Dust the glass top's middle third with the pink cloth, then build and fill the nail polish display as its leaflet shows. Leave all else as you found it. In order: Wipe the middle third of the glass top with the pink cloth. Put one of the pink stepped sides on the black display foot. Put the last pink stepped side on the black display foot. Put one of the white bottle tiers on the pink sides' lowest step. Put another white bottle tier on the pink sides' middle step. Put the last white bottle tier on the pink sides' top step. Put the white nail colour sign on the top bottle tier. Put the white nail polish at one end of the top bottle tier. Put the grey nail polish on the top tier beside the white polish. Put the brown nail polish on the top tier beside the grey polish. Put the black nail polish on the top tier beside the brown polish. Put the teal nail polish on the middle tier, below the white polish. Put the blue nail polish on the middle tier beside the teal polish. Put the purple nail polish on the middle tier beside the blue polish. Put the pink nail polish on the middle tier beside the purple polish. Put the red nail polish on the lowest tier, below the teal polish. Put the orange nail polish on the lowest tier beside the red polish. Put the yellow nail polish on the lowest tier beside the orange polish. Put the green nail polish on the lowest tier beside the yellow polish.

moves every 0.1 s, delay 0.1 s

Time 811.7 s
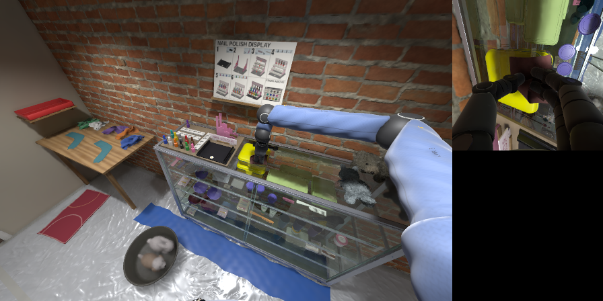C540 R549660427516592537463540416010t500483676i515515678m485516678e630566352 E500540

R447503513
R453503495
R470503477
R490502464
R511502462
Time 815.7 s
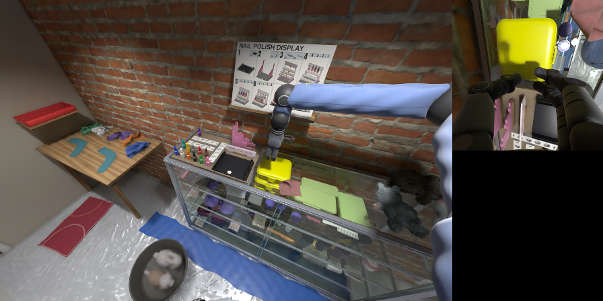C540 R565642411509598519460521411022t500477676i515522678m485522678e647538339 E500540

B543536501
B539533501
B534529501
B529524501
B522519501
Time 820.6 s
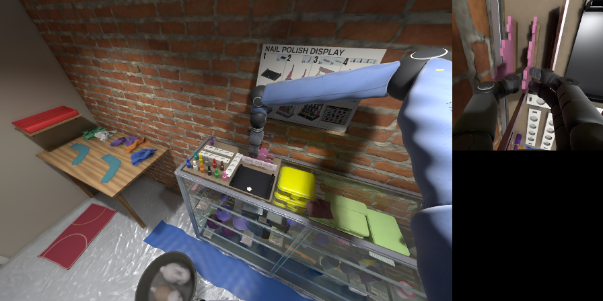C540 R543645421508598519460520411002t500487676i515511678m485511678e623526353 E500540

R495475490t500512495e501483495
R491472481500501500500e494469494
R488468477500504500500i500491497e492461492
R486467477499508501500e490462492
R484478482499517503500e488477498
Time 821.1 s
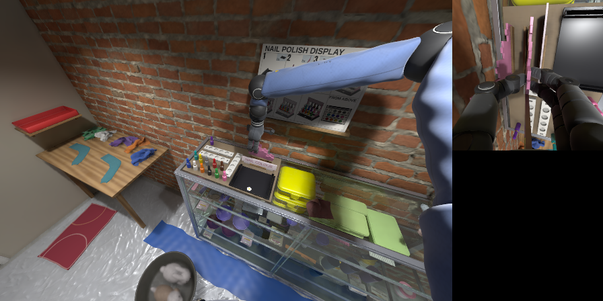C540 R538629412508598518452520414001t500488675i515512678m485511678e620509349 E500540

R485493488498525504500e488497505
R485501491497529504500e487498506
R485501491498530505500e484494505
R484499489498530504500e490497504
R485498488498529504500e495507505
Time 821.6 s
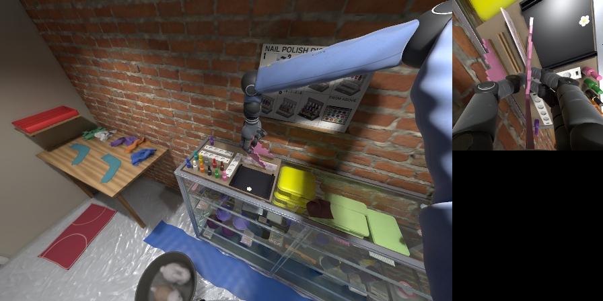C540 R531629407508599511417513446001t500488675i515512678m485511678e613505350 E500540

R485499488498529505500e498513506
R485500489498529505500e499510505
R485501489498529505500t500509496i500490495e494498502
R485500489498529505500e495497501
R485499489498530505500e501507502
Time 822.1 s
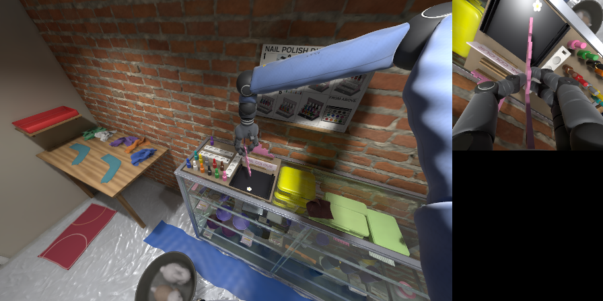C540 R524630402504600504400504495001t500488675i515511678m485511678e611506352 E500540

R485500489498530505500e506514503
R487504490499527504500e507516503
R488506492499523504500e505518504
R492513494499516503500e505518504
R495516496499508502500e503516504
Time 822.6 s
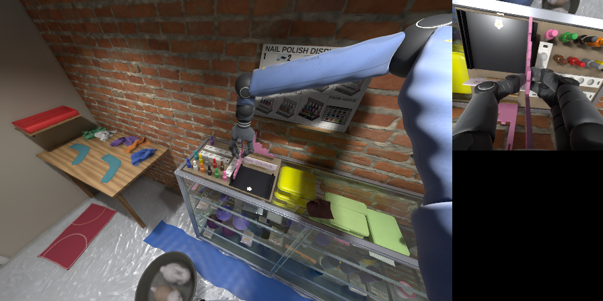C540 R518635398497600501409497540001t500488675i515511678m485511678e613513354 E500540

R497511497
R498503498
hold
hold
R500499499499500501500
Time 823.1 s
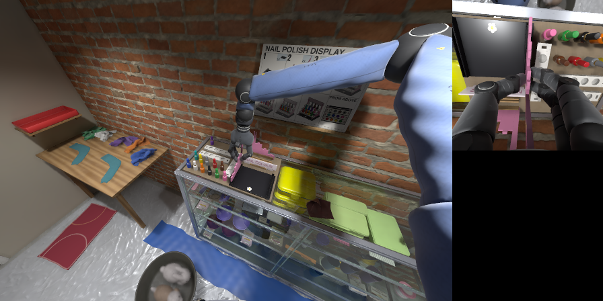C540 R518637397497600501409497541001t500488675i515511678m485511678e613515354 E500540

R501501501497500502500
R502503502496499502500
R502503503496499503500
R501503502496499502500
R500503500
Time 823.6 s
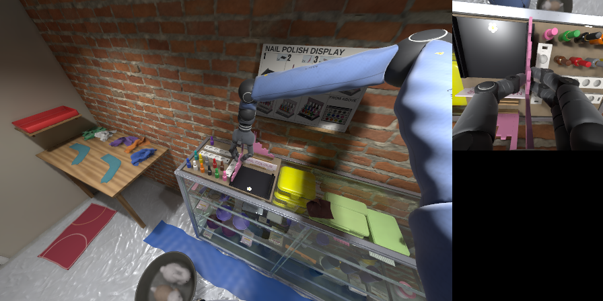C540 R519639399493600495409496540001t500488675i515511678m485511678e615518354 E500540

R499503498
R499503498
R499503499m500489495
R500502502
R500501502501500500500
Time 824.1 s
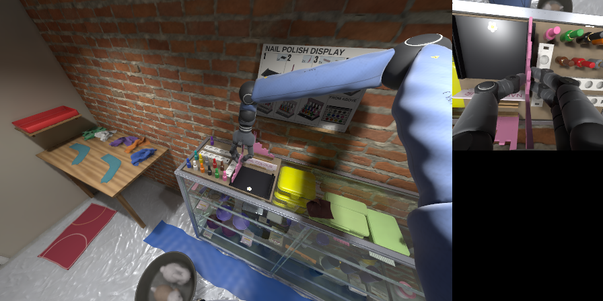C540 R519641400493600494408496540001t500488675i515511678m485511678e615520355 E500540

R499501499503500499500
R498502496505500498500
R497502494505500498500
R497502495504500498500
R498503497
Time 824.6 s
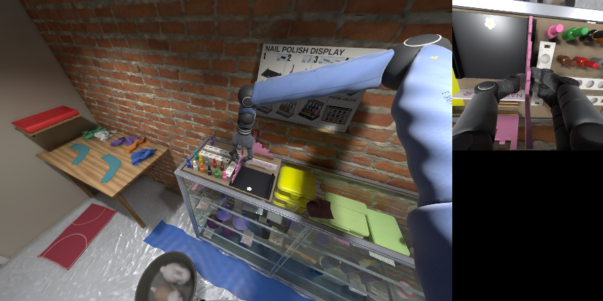C540 R519643398496600500408496540001t500488675i515511677m485511678e615520355 E500540

R498503498501500499500
R499503498
R499502498
hold
R499498499
hold
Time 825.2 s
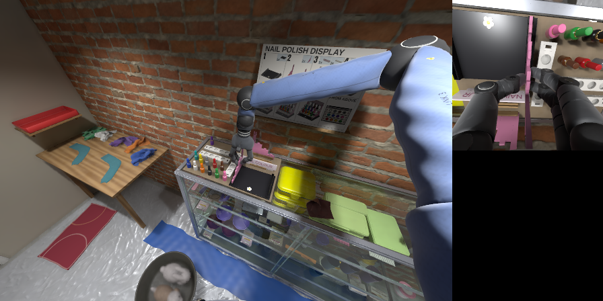C540 R519644398496600501408496540001t500488675i515511677m485511678e614520356 E500540

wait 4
Rt500506498i500493498m500493497
Rt500502499i500498499m500498499
Rt500499500i500501500m500501500
Rt500498500i500502500m500502500
Rt500497500i500503500m500503500
Rt500495500i500505500m500505500
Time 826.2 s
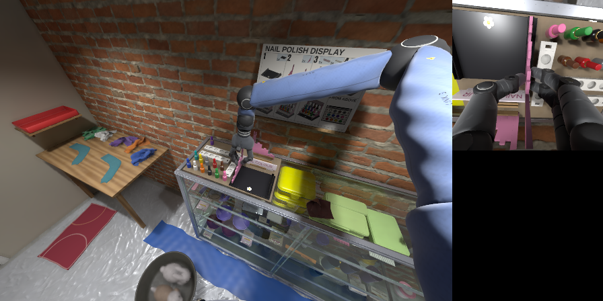C540 R519644398496600501408496540006t500485676i515514678m485513678e614520356 E500540

Rt500492500i500507500m500508500
Rt500494501i500506500m500507500
hold
Ri500502500
R498496497t500499500
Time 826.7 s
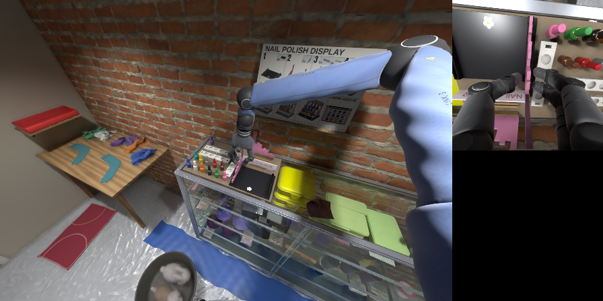C540 R519644398496600501408496540020t500478677i515520678m485521678e614520356 E500540

R495489491i500501500
R492480485
R491465481
R496459480500496499500e504475490
R508473476501486495500
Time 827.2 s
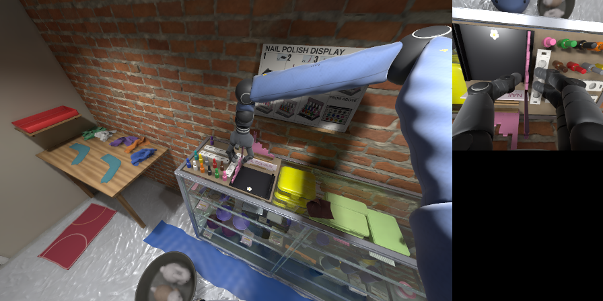C540 R517630390497600502407497536022t500477676i515521678m485521678e615513353 E500540

R520495475503477492500
R528508487503472490500
R532510505503471490500e500494497
R532510519503471490500e501493497
R534509526504471490500
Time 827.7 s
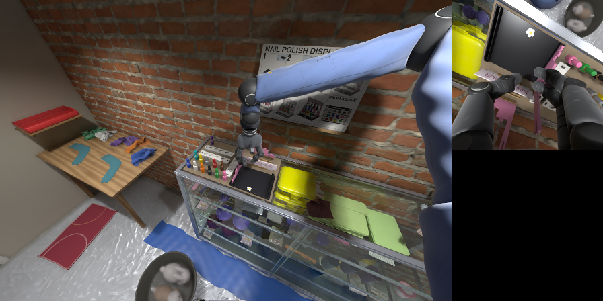C540 R532634390510599510401511491022t500477676i515521678m485521678e617506350 E500540

R534508529504472490500
R534508529504472489500
R535508530505471489500e509500495
R535508530505471490500e513500493
R536508530505471490500
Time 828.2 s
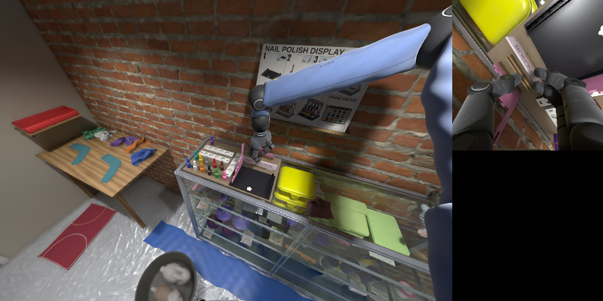C540 R551639406518595524422529444022t500477676i515521678m485521678e621505347 E500540

R535507530505471490500e528517491
R533507529505473491500e532525490
R530507526504477492500e530523490
R523505521503482494500e526523491
R514502514503489496500e521524494
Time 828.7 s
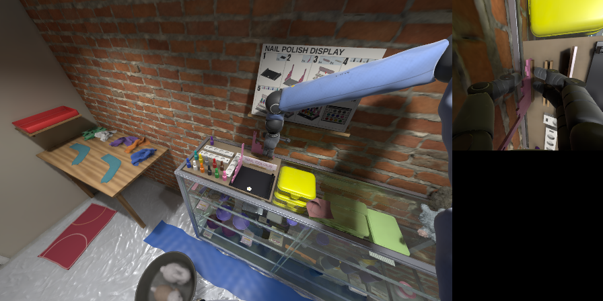C540 R567643421518591538459542419022t500477676i515521678m485521678e633514342 E500540

R506500507502495498500e514517496
Re507508498
hold
hold
R490500503
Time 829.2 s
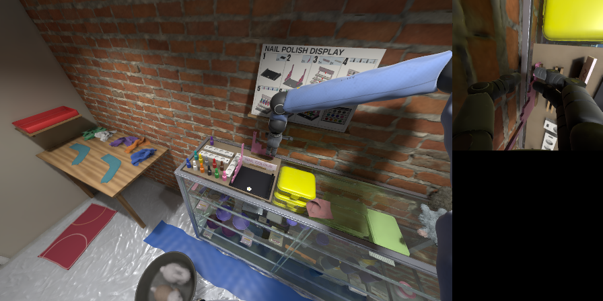C540 R569643424518590540463544418022t500477676i515521678m485521678e637518341 E500540

R481502507
R474503511
R471503512
R469503512e474504517
R470503510
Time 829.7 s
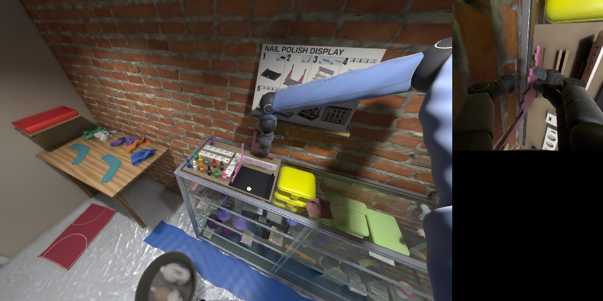C540 R556646429518590539463543418022t500477676i515521678m485521678e625519349 E500540

R474501509501499500500
R479501508
R488500504
hold
hold
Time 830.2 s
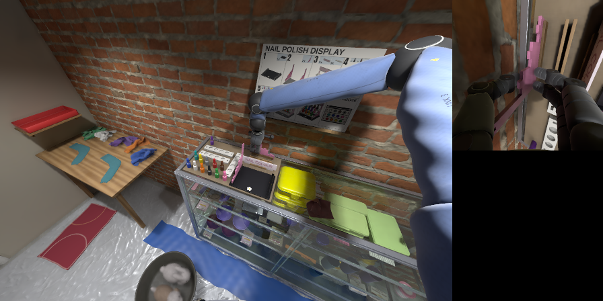C540 R548647433518590540463544418022t500477676i515521678m485521678e618520354 E500540

hold
hold
Rt500504500i500496500m500496500
Rm500495500
Rt500505500i500496500m500495500
Rt500505500i500495500m500495500
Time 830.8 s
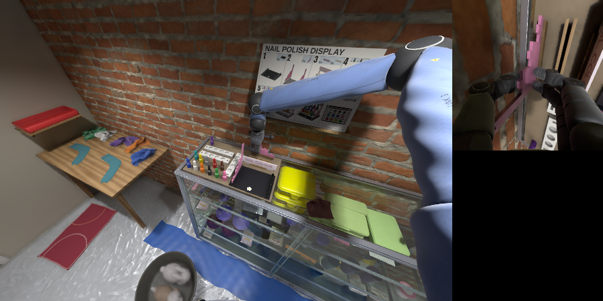C540 R548647433518590540463544418015t500480676i515518678m485518678e618520354 E500540

Rt500504500m500495500
Rt500505500i500495500m500495500
Rt500499500i500495500m500499500
Rt500501500i500499500m500498499
Rt500505498i500497499m500495498
Rt500511496i500494497m500492497
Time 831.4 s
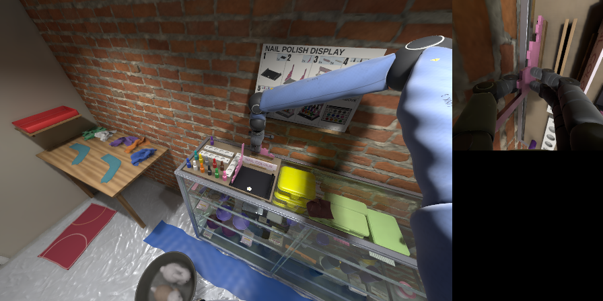C540 R548647433518590540463544418008t500483677i515514679m485514678e618520354 E500540

Rt500513494i500491496m500490496
Rm500489496
R499497500i500490496
R499489500t500510496
R498480497500501500500m500489496
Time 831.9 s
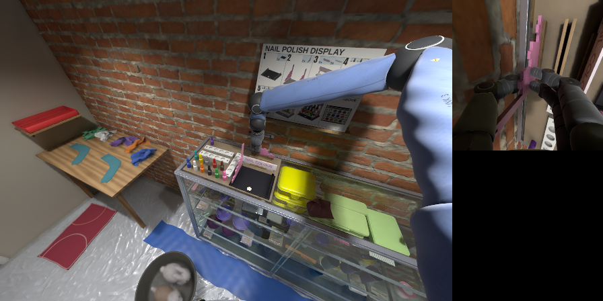C540 R548645433518590540463544418004t500487676i515514678m485513678e618520353 E500540

R493476485497501501500e502487495
R487475472494503503500e503485494
R482467463492509507500e505484492
R482461460491516510500e509486490
R492469463493523510500e508482489
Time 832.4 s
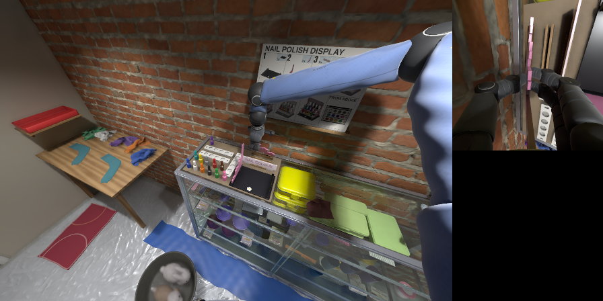C540 R542631419513595529449531420001t500488675i515512678m485511678e621511349 E500540

R504486467494528508500e507483490
R512497469495531507500e510489490
R514500470495533507500e511490489
R515501470496532507500e516495488
R514501470496532507500e522504488
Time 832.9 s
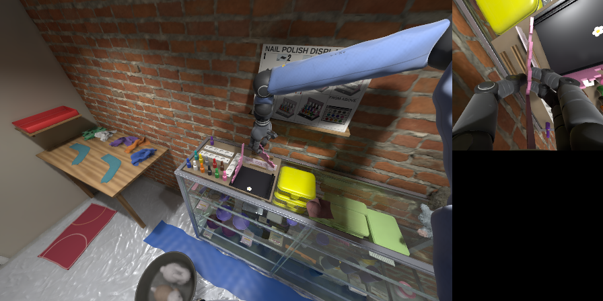C540 R547628404511598516414518452001t500488675i515512678m485511678e627504343 E500540

R514502469496532507500e527512487
R514502470496532507500e529514486
R514502470496532507500e530515484
R514502470496531507500e531516482
R514504471496530506500e533518480
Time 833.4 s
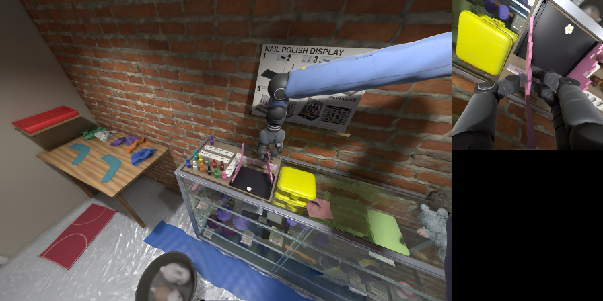C540 R555630387503600505401503513001t500488675i515512678m485511678e642510335 E500540

R512507474497527506500e530518481
R507513482498518504500
R503518490498510502500
R499513497
hold
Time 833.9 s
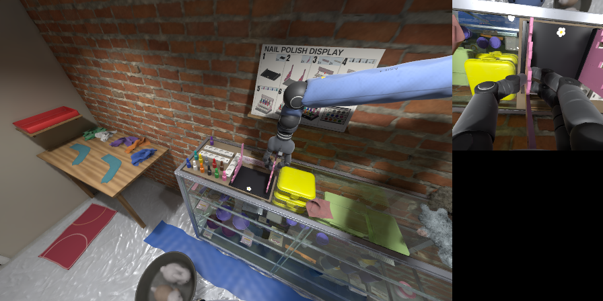C540 R559637380498600501409498541001t500488675i515512678m485511678e650517331 E500540

hold
hold
R500498497
hold
Ri500490496
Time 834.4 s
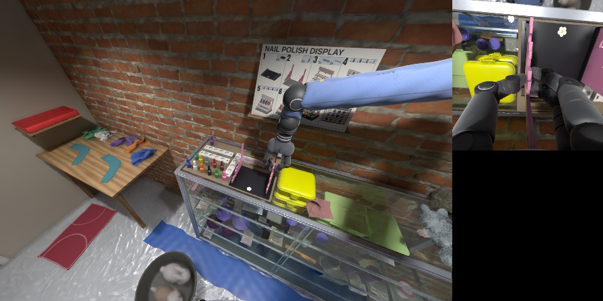C540 R559637380498600501409498541001t500488675i515512678m485511678e650517330 E500540

R499499499
hold
R499498498
hold
hold
R500499499500500501500
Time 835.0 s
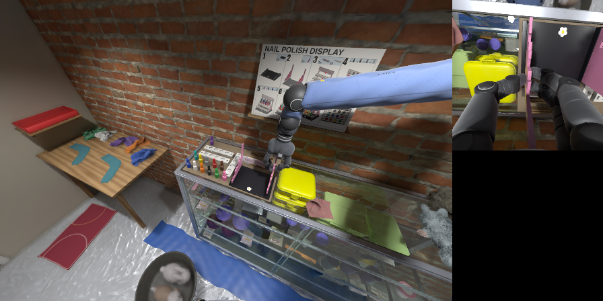C540 R559637380498600501409498541001t500488675i515512677m485511678e650517330 E500540

R500500500498500502500
R501501500497499503500
R501501500496499504500
R501501500496499504500
R501500500496499504500
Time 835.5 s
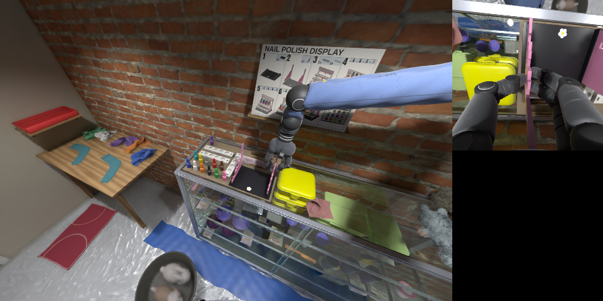C540 R560639380493600496408495540001t500488675i515512677m485511678e653520328 E500540

R500501500
R499502499499500501500
R499503498
R499503498
R499503499
